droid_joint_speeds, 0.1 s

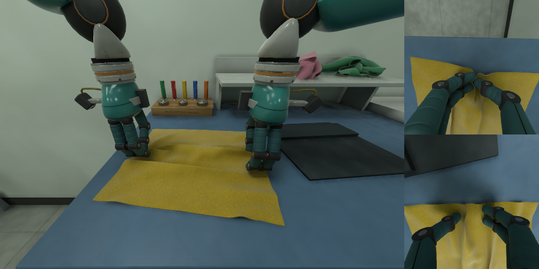R joints 85 49 -81 106 -95 78 79, 420 -108 869, -1 1 -100, -100 7 2, 38, tips 0 -28 145, 12 27 147, -12 27 147. L joints 111 49 -118 103 -74 50 62, 439 137 867, -2 -4 -100, 100 -3 -2, 0, tips 0 12 145, 12 -1 145, -12 -2 147. Torso joints 480. Base. Head 0 31. Camera 197 0 1057, 85 0 -52, 0 -100 0

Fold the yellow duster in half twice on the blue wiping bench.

[0.00, 0.00, 0.00, 0.00, 0.00, 0.00, 0.00, 0.70, 0.000, 0.000, 0.000, 0.000, 0.000, 0.000, 0.000, 0.000, 0.000, 0.00, 0.00, 0.00, 0.00, 0.00, 0.00, 0.00, 1.00, 0.000, 0.000, 0.000, 0.000, 0.000, 0.000, 0.000, 0.000, 0.000, 0.000, 0.000, 0.000, 0.00, 0.00, 0.00]
